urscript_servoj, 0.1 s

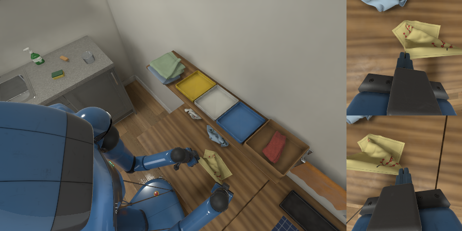R joints -9 1 122 10 -95 -17, 501 -108 125, 42 24 -87, 49 -87 0, 2. L joints -25 -6 130 -12 -96 21, 446 98 127, 49 1 -87, 1 -100 -1, 2. Torso joints 659. Base. Camera 260 -185 1138, 15 52 -84, 91 -41 -9
servoj([-0.1640, 0.0156, 2.1243, 0.1712, -1.6545, -0.2937]) # right
rq_move(250) # right
servoj([-0.4358, -0.1108, 2.2627, -0.2169, -1.6797, 0.3644]) # left
rq_move(248) # left
set_torso([0.659])
set_base([0.000, 0.000, 0.0000])

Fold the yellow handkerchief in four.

servoj([-0.1558, -0.0376, 2.1288, 0.1681, -1.6384, -0.3270]) # right
rq_move(255) # right
servoj([-0.4683, -0.1585, 2.2505, -0.2155, -1.6523, 0.3991]) # left
rq_move(255) # left
set_base([0.000, 0.000, -0.0002])
